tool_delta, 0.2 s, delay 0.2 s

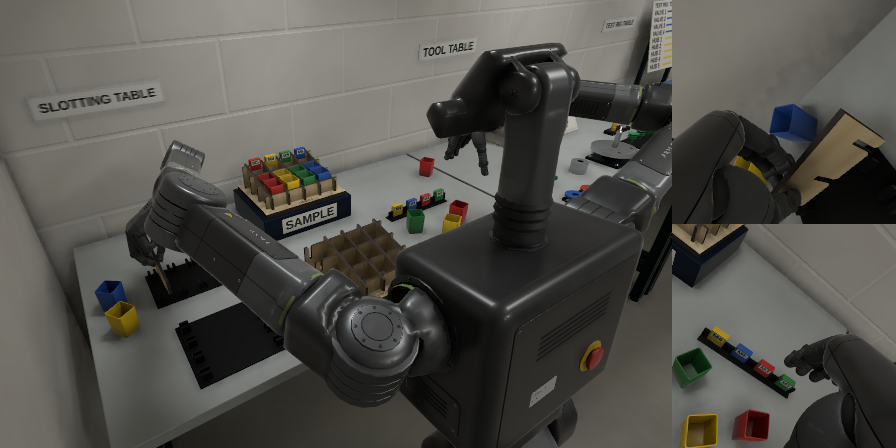R 319 430 974, 0 100 0, -54 0 84, 96, tips 15 -12 123, 21 106 124, 4 106 125, -13 107 122, -28 104 102. L -399 544 741, 9 98 -15, 84 0 54, 0, tips 15 -40 124, 23 -56 125, 6 -55 125, -10 -41 58, -22 -41 52. Base. Camera 634, -1 53 85, 100 1 0

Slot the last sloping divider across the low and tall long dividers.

R500500500500500500500 L450571484501500500499t503479490i498512495m499512494r500499498l500500499 B500500500
